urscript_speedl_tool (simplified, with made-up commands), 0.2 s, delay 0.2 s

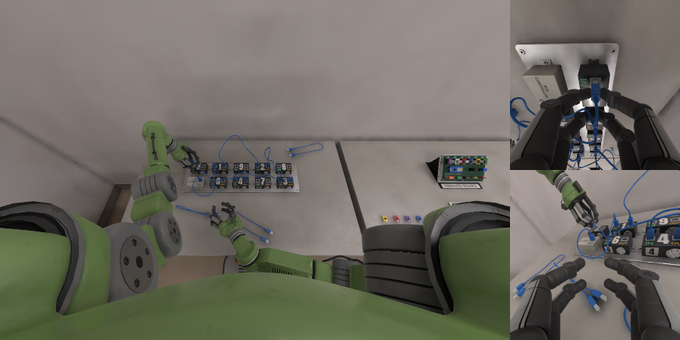R -159 742 222, -56 35 75, 82 33 46, 27, tips 18 -21 147, 18 22 147, -18 21 147, -18 -22 146. L -317 757 475, 36 93 1, 3 -3 100, 6, tips 19 12 145, 18 -10 145, -18 -5 148, -18 4 147. Base. Head 0 60. Camera 840, 0 87 50, 100 0 0

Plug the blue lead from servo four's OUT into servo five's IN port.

right: speedl(in_tool([0.000, 0.000, 0.000, 0.00, 0.00, 0.00]), a=5)
right: rq_move(199)
right: set_thumb([0.000, 0.000, 0.000])
right: set_index([0.000, 0.000, 0.000])
right: set_middle([0.000, 0.000, 0.000])
right: set_ring([0.000, 0.000, 0.000])
left: speedl(in_tool([0.009, -0.003, 0.033, 0.00, 0.00, 0.00]), a=5)
left: rq_move(255)
left: set_thumb([0.000, 0.000, 0.000])
left: set_index([0.000, 0.000, 0.000])
left: set_middle([0.000, 0.000, 0.000])
left: set_ring([0.000, 0.000, 0.000])
set_base([0.000, 0.000, 0.00])
set_head([0.00, 0.00])
